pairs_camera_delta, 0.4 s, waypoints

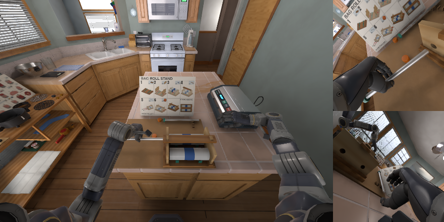R 347 81 686, -57 38 73, -79 -51 -35, 52, tips 15 13 124, 21 80 125, 4 80 125, -13 81 122, -27 83 110. L -158 159 652, -1 75 66, -8 66 -75, 11, tips 16 -32 124, 21 -58 125, 4 -57 125, -12 -56 122, -27 -55 109. Base. Head 0 41. Camera 1533, 0 -75 -66

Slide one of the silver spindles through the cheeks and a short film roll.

R: position x=+0 y=+0 z=+0 grip=-1 thumb thumb_x=+0 thumb_y=+1 thumb_z=+0 index index_x=+0 index_y=+0 index_z=+0 middle middle_x=+0 middle_y=+0 middle_z=+0 ring ring_x=+0 ring_y=+0 ring_z=+0 little little_x=+0 little_y=+0 little_z=+0 | L: position x=+10 y=+0 z=-1 rotation rx=+0.0 ry=+0.0 rz=-0.1 grip=-11 thumb thumb_x=-1 thumb_y=-18 thumb_z=-6 index index_x=-1 index_y=+10 index_z=-4 middle middle_x=+0 middle_y=+9 middle_z=-4 ring ring_x=+0 ring_y=+2 ring_z=-1 | base forward=+0 left=+0 turn_left=+0.0 | head pan=+0.0 tilt=-0.1
